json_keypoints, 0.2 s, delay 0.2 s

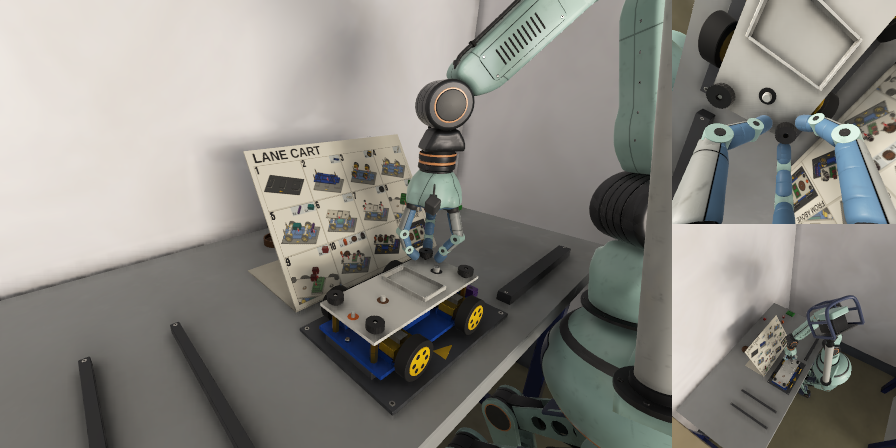R 216 209 94, 0 0 -100, 100 6 0, 32, tips 0 -24 147, 21 12 147, -21 12 147. Base. Camera -94 687 360, 71 -60 -37, -64 -77 0
{"arm": {"points": [215.8, 209.5, 213.8, 189.7, 207.9, 93.8, 241.6, 211.0, 93.7], "thumb": [0.0, -24.1, 146.9], "index": [20.8, 11.5, 146.9], "middle": [-20.9, 12.0, 146.8]}, "base": [0.0, 0.0, 0.000]}

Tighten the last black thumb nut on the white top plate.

{"arm": {"points": [217.0, 207.8, 213.6, 203.4, 185.7, 93.6, 230.7, 230.0, 93.6], "thumb": [0.0, -23.7, 146.5], "index": [20.7, 11.4, 146.8], "middle": [-21.0, 12.1, 146.8]}, "base": [0.0, 0.2, 0.000]}
